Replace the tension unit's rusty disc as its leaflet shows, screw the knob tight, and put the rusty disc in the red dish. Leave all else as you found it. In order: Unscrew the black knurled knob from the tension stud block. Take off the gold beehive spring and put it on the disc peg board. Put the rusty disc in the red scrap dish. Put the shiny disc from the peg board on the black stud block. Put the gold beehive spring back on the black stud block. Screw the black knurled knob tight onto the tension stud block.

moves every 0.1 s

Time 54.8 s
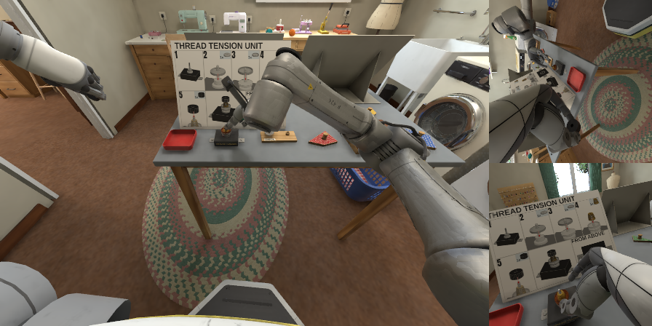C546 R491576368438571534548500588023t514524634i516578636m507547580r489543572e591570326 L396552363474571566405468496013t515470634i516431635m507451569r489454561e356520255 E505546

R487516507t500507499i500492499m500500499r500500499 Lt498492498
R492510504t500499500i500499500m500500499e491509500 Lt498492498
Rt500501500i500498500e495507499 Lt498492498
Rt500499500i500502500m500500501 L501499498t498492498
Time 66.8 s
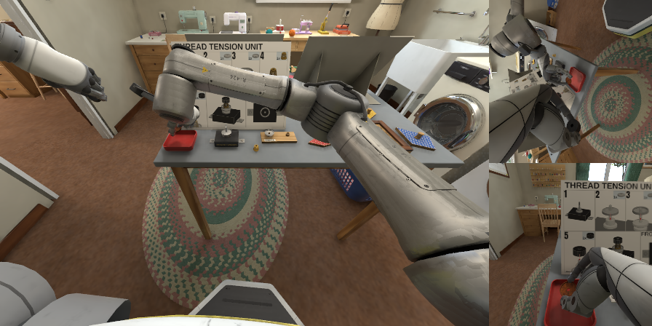C546 R444583368448584516529500596016t515529634i517573635m507549568r489547560e550548332 L396553363474571566405468496013t515470634i516431635m507451569r489454561e356520254 E505546

Rt500512497 Lt498492498
Rt500512497 Lt498492498
Rt500512497 Lt498492498
Rt500512497 Lt498492498
Rt500512497 Lt498492498
Rt500512497 Lt498492498
Rt500512497 Lt498492498
R501499499500500499500t500512497 Lt498492498
R501501499499500496500t500512497 Lt498492498
R501504499498500493500t500512497 Lt498492498
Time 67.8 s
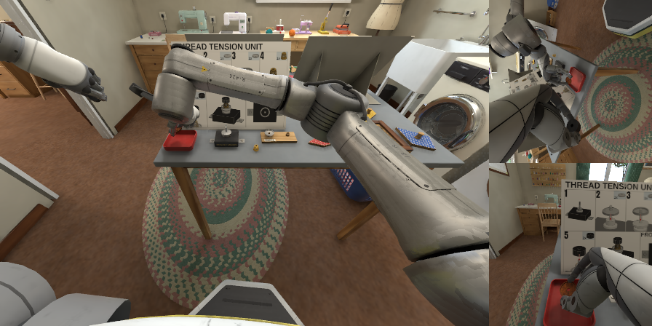C546 R445583368450585515529500596016t515529634i517573635m507549568r489547560e549547331 L396553363474571566405468496013t515470634i516431635m507451569r489454561e356520254 E505546

R500506499497500490500t500512497 Lt498492498
R501507500496500489500t500512497 Lt498492498
R501506500497500490500t500512497 Lt498492498
R501506499498500492500t500512497 Lt498492498
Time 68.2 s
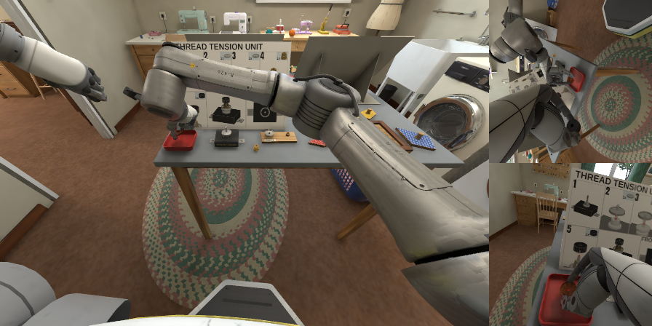C546 R445587368464593511529500596016t515529634i517573635m507549568r489547560e543544330 L396553363474571566405468496013t515470634i516431635m507451569r489454561e357520254 E505546

R501509499499500496500t500512497 Lt498492498
R501511498t500512497 Lt498492498
R501511499t500512497 Lt498492498
R501508499500500500500t500512497 Lt498492498
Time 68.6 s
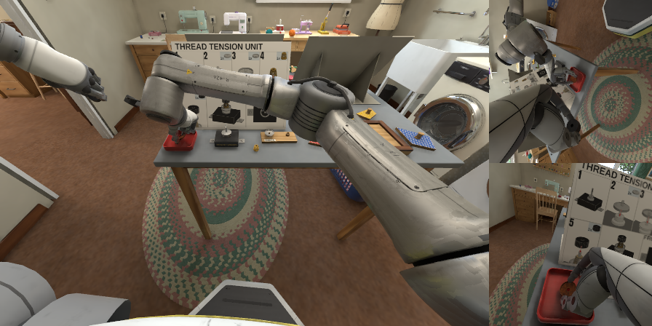C546 R445591368467594510529500596016t515529634i517573635m507549568r489547560e542546330 L397553363474571566405468496013t515470634i516431635m507451569r489454561e357520254 E505546

R501504499t500512497 Lt498492498
Rt500512497 Lt498492498
Rt500512497 Lt498492498
Rt500512497 Lt498492498
Rt500507498i501492498 Lt498492498
Rt500501500i500499500 Lt498492498
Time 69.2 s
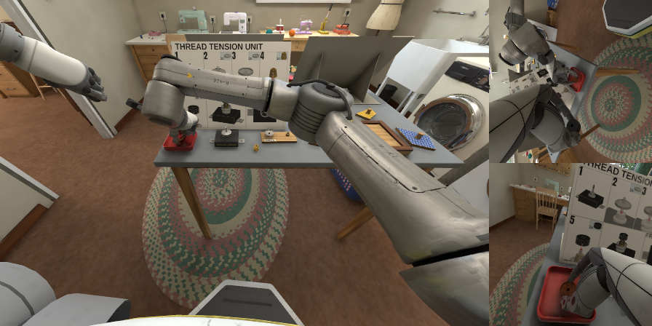C546 R445593368467594510529500596016t515528634i517573635m507549568r489547560e542546330 L396553363474571566405468496013t515470634i516431635m507451569r489454561e357520254 E505546

Rt500499500i500501500 Lt498492498
Lt498492498
Ri500501500 Lt498492498
Rt500499500i500501500 Lt498492498
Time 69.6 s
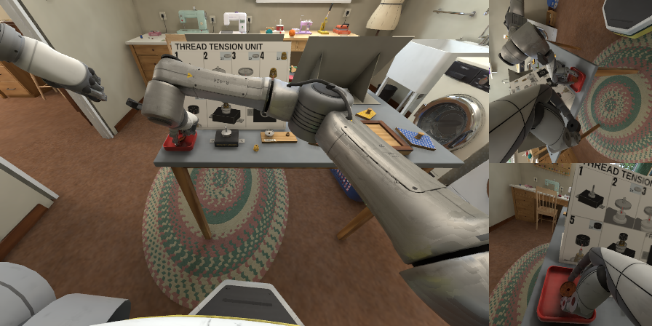C546 R445593368467594510529500596019t515527634i517576635m507549568r489547560e542546330 L396553363474571566405468496013t515470634i516431635m507451569r489454561e357520254 E505546

R501495499t499496500i500504500 Lt498492498
R501485499t499492500i500508500m500499505r500498504 Lt498492498
R504474499500502500500i500506500m500499506r500497507 Lt498492498
R512465499501505500500m500500506r500497507 Lt498492498
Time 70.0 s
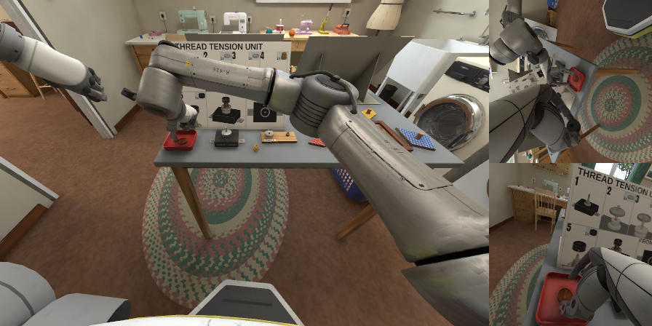C546 R447585368468594511531500595029t514520634i517582635m507548573r489544565e542543330 L396553363474571566405468496013t515470634i516431635m507451569r489454561e357520254 E505546

R522461499503509501500m499500506r500499506e510481500 Lt498492498
R534463499504513502500m499499506r500500504e518477500 Lt498492498
R543470498505516502500m500499505r500500503e524471499 Lt498492498
R549477497505518502500i499500500e528474498 Lt498492498
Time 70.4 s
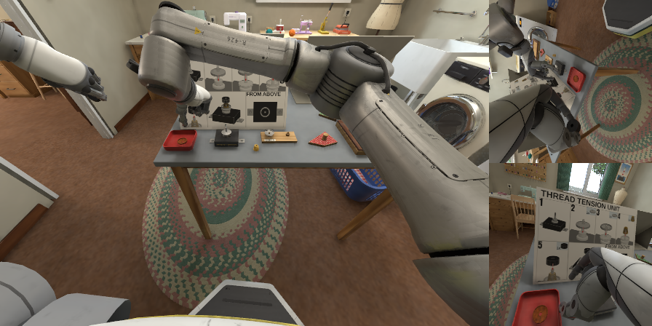C546 R462571368468591524550495586029t513519634i517583635m507547579r489543571e550532330 L397553363474571566405468496013t515470634i516431635m507451569r489454561e357520254 E505546

R553484496505518503500e531480498 Lt498492498
R554491495505518504500e533475495 Lt498492498
R555494494505518504500e532466490 Lt498492498
R555497493504517504500e531464487 Lt498492498
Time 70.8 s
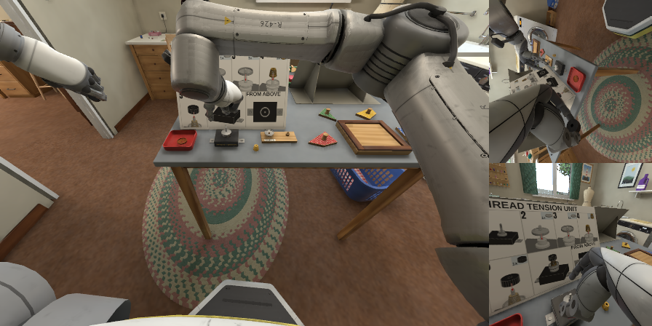C546 R485566367469586540571493570029t513519634i516583635m507547580r489543571e565520328 L396553363474571566405468496013t515470634i516431635m507451569r489454561e356520254 E505546

R556501493504517504500e531469486 Lt498492498
R556504492505516505500e530473485 Lt498492498
R555507491505516506500e530486488 Lt498492498
R554510491505516507500e530494490 Lt498492498
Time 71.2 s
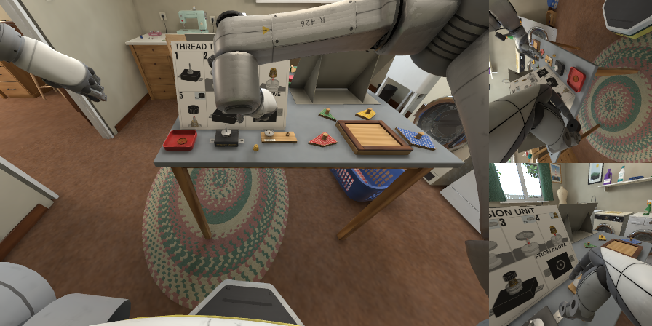C546 R509568365472580554586496551029t513519634i516583635m507547580r489543571e580509322 L396553363474571566405468496013t515470634i516431635m507451569r489454561e356520254 E505546

R551514492504515506500e527495490 Lt498492498
R546517493503512504500e526501493 Lt498492498
R537518496502507503500e523507496 Lt498492498
R524518500 Lt498492498
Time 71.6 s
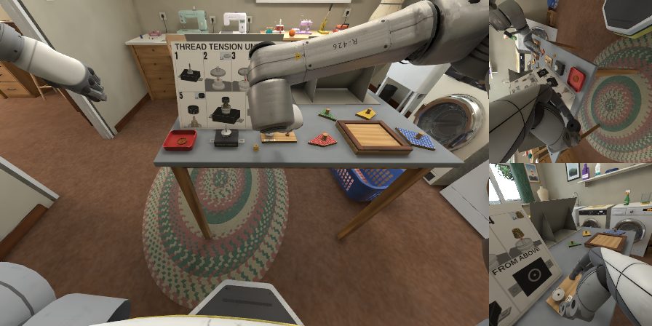C546 R526576364475575561592500538029t513519634i516583635m507547580r489543571e592509318 L396553363474571566405468496013t515470634i516431635m507451569r489454561e356520254 E505546

R513514502 Lt498492498
R505507502 Lt498492498
Lt498492498
Lt498492498
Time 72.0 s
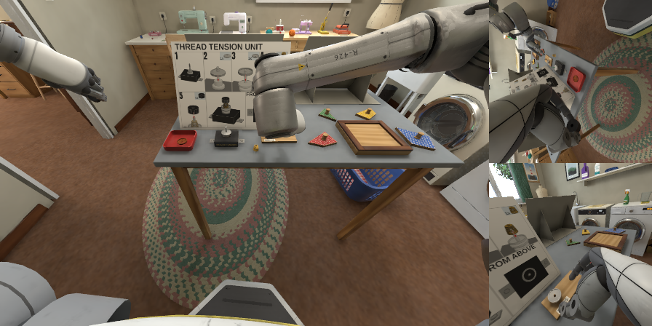C546 R528579365475575561593500538029t513519634i516583635m507547580r489543571e594511319 L396553363474571566405468496013t515470634i516431635m507451569r489454561e356520254 E505546

Lt498492498
Lt498492498
Lt498492498
Lt498492498
R501499499500501500500 Lt498492498
Lt498492498
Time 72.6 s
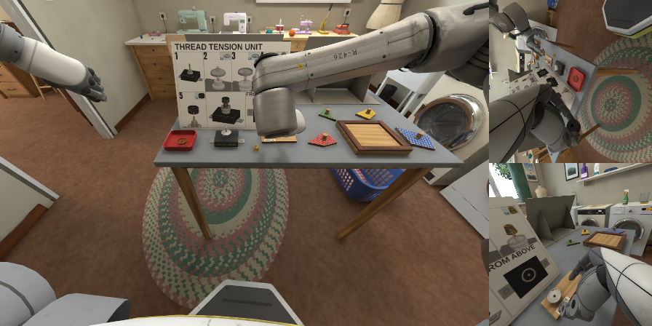C546 R528579365476575561593500537029t513519634i516583635m507547580r489543571e594511319 L396553363474571566405468496013t515470634i516431635m507451569r489454561e356520254 E505546

R501499499500500500500 Lt498492498
R501501500500501500500t500501500i500499500 Lt498492498
R499506504500504500500 Lt498492498
R496511510500507500500 Lt498492498
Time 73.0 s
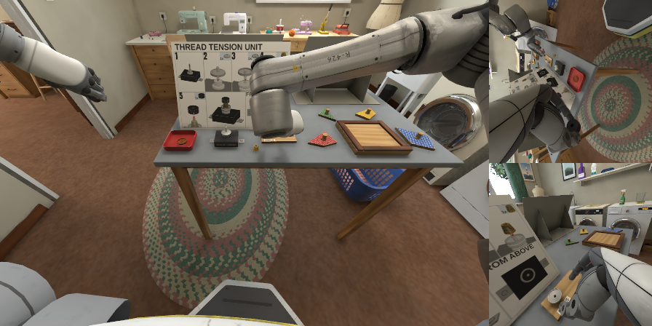C546 R528581367478576562594500533028t514520634i516582635m507547580r489543571e592512320 L396553363474571566405468496013t515470634i516431635m507451569r489454561e356520254 E505546

R494516514500509500500 Lt498492498
R494517516500510500500e473508511 Lt498492498
R495516515500508500500e474503508 Lt498492498
R497513512501505500500e483505506 Lt498492498
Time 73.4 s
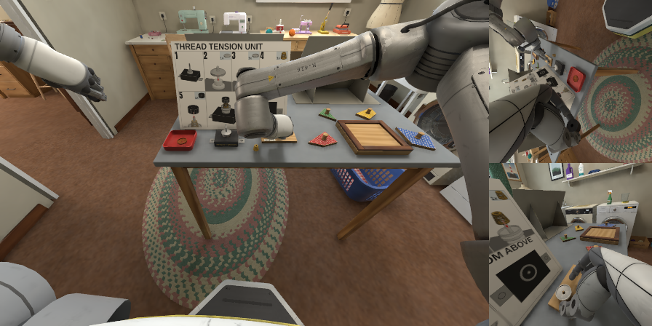C546 R526588374487576564598500521028t514520634i516582635m507547580r489543571e583516324 L396553363474571566405468496013t515470634i516431635m507451569r489454561e356520254 E505546

R499511508 Lt498492498
R500507505 Lt498492498
R500502503 Lt498492498
R500500500 Lt498492498
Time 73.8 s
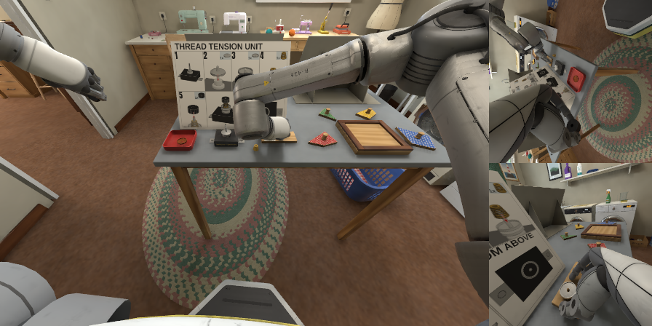C546 R525591376487575564598500520028t514520634i516582635m507547580r489543571e580518325 L396552363474571566405468496013t515470634i516431635m507451569r489454561e356520254 E505546

Lt498492498
Lt498492498
Lt498492498
Lt498492498
Lt498492498
Lt498492498
Lt498492498
Lt498492498
Rt500502500i500497500 Lt498492498
Rt500504500i500495500 Lt498492498
Ri500495500 Lt498492498
Rt500504500i500495500 Lt498492498
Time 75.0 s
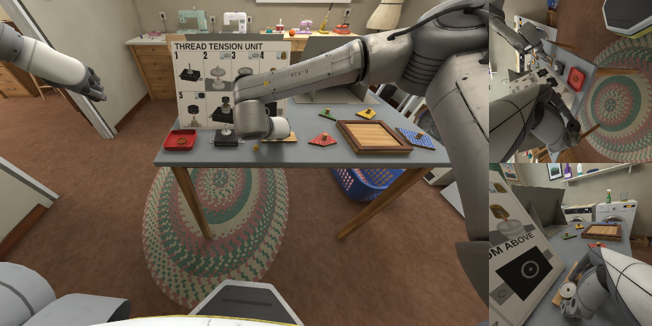C546 R525591376487575564598500520023t514523634i516578635m507547580r489543571e580518325 L396553363474571566405468496013t515470634i516431635m507451569r489454561e356520254 E505546

Rt500503500i500495500 Lt498492498
Rt500504500i500495500 Lt498492498
Rt500504500i500495500 Lt498492498
Rt501504500i500499500 Lt498492498
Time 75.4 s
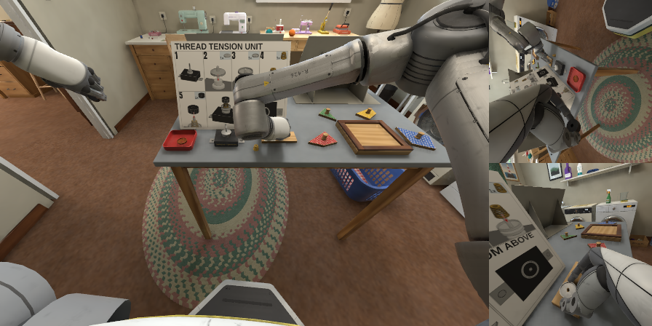C546 R525591376487575564598500520018t515526634i516574636m507547580r489543571e580518325 L396553363474571566405468496013t515470634i516431635m507451569r489454561e356520254 E505546

Ri501495499 Lt498492498
Rt500507498i501490497m500500498r500500498 Lt498492498
Rt501512497i502485496m500500496r500500497 Lt498492498
Rt501512497i502487497r500500497 Lt498492498
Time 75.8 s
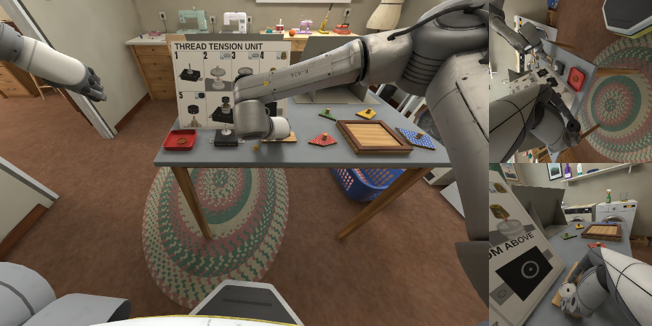C546 R525591376487575564598500520017t515527634i516572635m507547578r489543569e580518325 L396553363474571566405468496013t515470634i516431635m507451569r489454561e356520254 E505546

R500497499t501513497m500500497r500500497 Lt498492498
R500494499t501513497m500500497r500500497 Lt498492498
R501491499t501512497m500500497r500500497 Lt498492498
R501489499t501512497i501487496m500500497r500501497 Lt498492498
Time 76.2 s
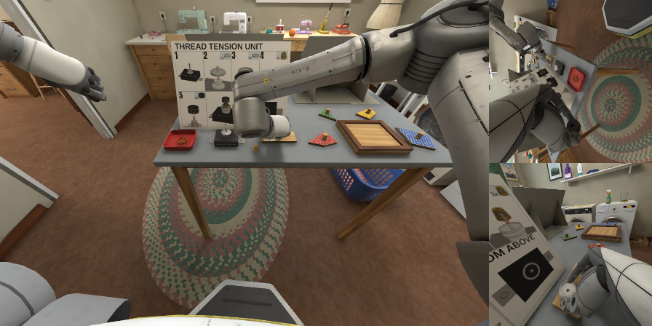C546 R525589376487575564598500520016t515527634i517572635m507547574r489543566e580516325 L396553363474571566405468496013t515470634i516431635m507451569r489454561e356520254 E505546

R500487498500499500500t501512497m500500497r500501497 Lt498492498
R498484497499496500500t501512498m500500497r500501497 Lt498492498
R495481496498491500500t501513497i502488497m500500497r500501497 Lt498492498
R491480495498485499500t501513497m500501497 Lt498492498
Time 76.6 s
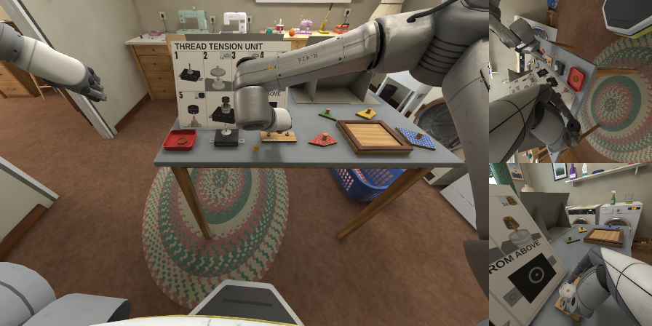C546 R523582375483577562596500527016t515527634i516571635m507547570r489545562e583512322 L396553363474571566405468496013t515470634i516431635m507451569r489454561e356520254 E505546

R487481493498481499500t501513497r500501499 Lt498492498
R483484491498478500500t501513497i501488497r500502499 Lt498492498
R481487490499477500500t501513497 Lt498492498
R480491489500477500500t501513497 Lt498492498
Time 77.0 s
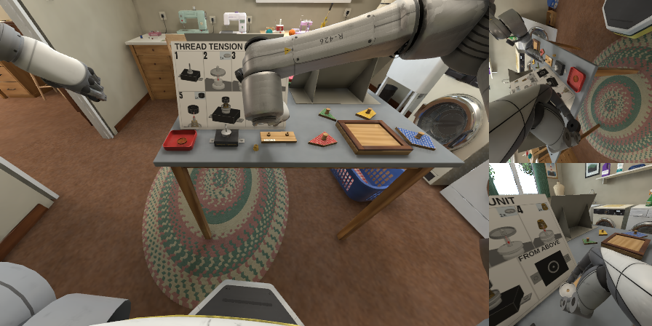C546 R515576371466578552583499555017t515527634i516572635m507548568r489547560e589507319 L396552363474571566405468496013t515470634i516431635m507451569r489454561e356520254 E505546

R478493489500477501500t501513497 Lt498492498
R477495490501477502500t501513497 Lt498492498
R478497491501478503500t501513497 Lt498492498
R481499492501481503500t501513497 Lt498492498
